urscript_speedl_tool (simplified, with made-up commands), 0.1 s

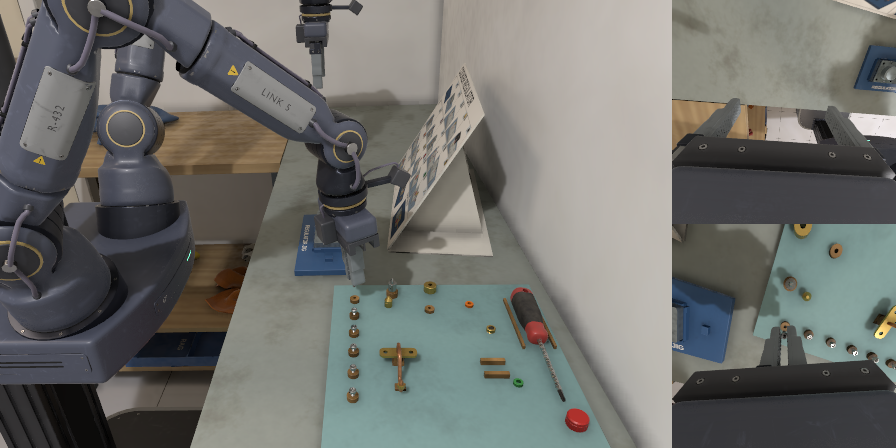R 13 440 657, 10 99 4, 38 0 -92, 8. L -48 249 1178, 0 100 0, -2 0 -100, 110. Base. Camera 1350, -2 47 88, 100 4 0

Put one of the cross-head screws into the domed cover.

right: speedl(in_tool([0.070, -0.164, -0.083, 0.03, 0.00, -0.35]), a=5)
right: rq_move(254)
left: speedl(in_tool([-0.004, 0.002, -0.002, 0.00, 0.00, 0.00]), a=5)
left: rq_move(0)
set_base([0.000, 0.000, 0.00])
